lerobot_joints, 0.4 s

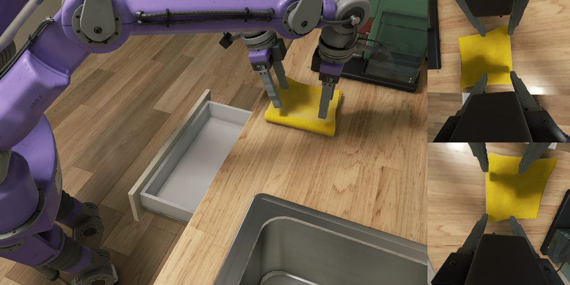R joints 8 44 90 6 79 -144, 664 -247 982, 11 8 -99, 70 71 14, 50. L joints -31 35 102 -6 63 -11, 590 -175 982, 35 -15 -93, -66 -74 -13, 52. Torso joints 319. Camera 187 -805 1532, 25 68 -69, 93 -36 -1
{"right_j1.pos": 7.9, "right_j2.pos": 43.9, "right_j3.pos": 90.5, "right_j4.pos": 6.3, "right_j5.pos": 79.1, "right_j6.pos": -144.0, "right_grip.pos": 63, "left_j1.pos": -31.2, "left_j2.pos": 35.2, "left_j3.pos": 101.5, "left_j4.pos": -6.0, "left_j5.pos": 63.5, "left_j6.pos": -11.1, "left_grip.pos": 65, "t1.pos": 318.7}

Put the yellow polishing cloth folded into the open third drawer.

{"right_j1.pos": 8.8, "right_j2.pos": 43.6, "right_j3.pos": 92.6, "right_j4.pos": 7.3, "right_j5.pos": 80.0, "right_j6.pos": -144.8, "right_grip.pos": 66, "left_j1.pos": -31.9, "left_j2.pos": 35.4, "left_j3.pos": 103.3, "left_j4.pos": -6.3, "left_j5.pos": 63.7, "left_j6.pos": -10.4, "left_grip.pos": 65, "t1.pos": 318.8}
